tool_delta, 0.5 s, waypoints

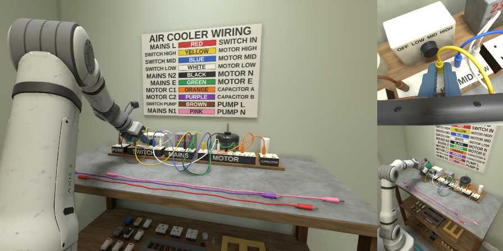R -187 177 801, 46 64 62, 80 0 -59, 10. Camera 248, 0 14 99, 100 0 0

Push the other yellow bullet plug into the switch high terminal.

R488499510500499500490
